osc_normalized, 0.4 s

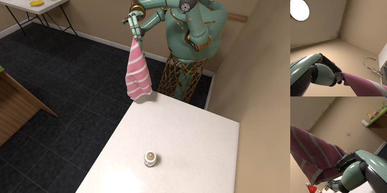R 389 166 147, -22 95 21, 97 22 6, 27, tips 13 19 104, 18 59 105, 3 59 105. L 415 233 437, 7 82 -57, -39 -50 -77, 0, tips 15 -45 101, 15 -50 107, 3 -39 103. Camera 539 676 714, -19 -54 -82, -94 33 0

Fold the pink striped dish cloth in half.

[0.000, 0.000, 0.000, 0.000, 0.000, 0.000, 0.31, 0.000, 0.000, 0.000, 0.000, 0.000, 0.000, 0.000, 0.000, 0.000, 0.000, 0.000, 0.000, 0.000, 0.000, 0.000, 0.99, 0.000, 0.000, 0.000, 0.000, 0.000, 0.000, 0.000, 0.000, 0.000]
